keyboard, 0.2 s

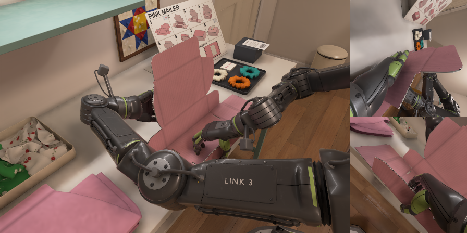R 109 581 518, -6 100 2, -92 -6 39, 57, tips 15 13 125, 21 85 125, 4 86 125, -12 78 122, -28 80 109. L 0 422 587, 99 -14 3, -7 -67 -74, 29, tips 55 -104 75, 27 -143 97, 4 -153 102, -18 -145 98, -40 -123 85. Base. Camera 596, 0 64 77, 100 0 0

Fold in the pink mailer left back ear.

R> x3 L> a14 f1 w6 k2 q5 l4 x1
